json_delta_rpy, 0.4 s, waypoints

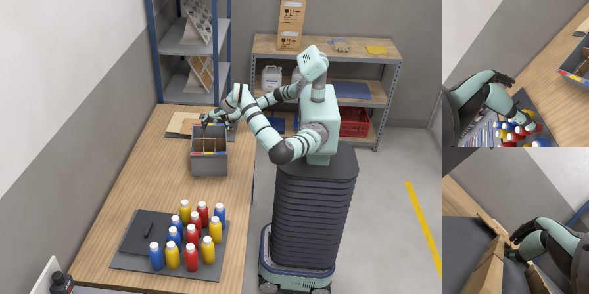R 607 -322 43, 67 5 -74, 74 5 67, 19, tips 13 23 104, 17 55 105, 3 55 105. L 450 272 423, 0 0 -100, -100 0 0, 81, tips 13 10 103, 18 -89 104, 3 -90 105. Base. Camera 247 1574 1307, 11 -79 -60, -99 -13 -1

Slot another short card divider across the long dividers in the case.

{"right": {"position": {"x": 17.3, "y": 0.2, "z": -8.5}, "rotation": {"roll": 0.0, "pitch": 0.0, "yaw": -0.1}, "thumb": {"thumb_x": 0.1, "thumb_y": -0.1, "thumb_z": 0.0}, "index": {"index_x": 0.0, "index_y": -0.6, "index_z": 0.0}, "middle": {"middle_x": 0.0, "middle_y": -0.5, "middle_z": -0.7}}, "left": {"position": {"x": 0.2, "y": 0.0, "z": -0.1}, "rotation": {"roll": -0.1, "pitch": 0.0, "yaw": 0.0}}}
